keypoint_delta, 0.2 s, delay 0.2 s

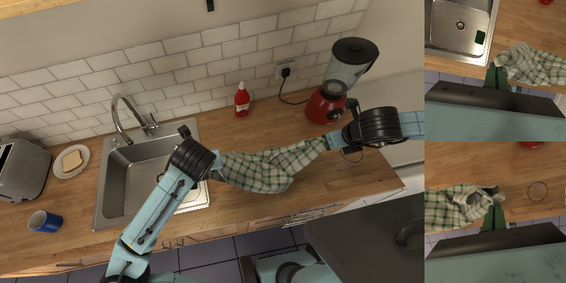R 305 594 328, -7 94 34, 98 0 21, 3. L -99 543 252, -8 93 37, 98 2 18, 3. Camera 1773, -11 85 52, 99 13 0

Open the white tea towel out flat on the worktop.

R529430497501487531492487528 L488449495499487526490487525
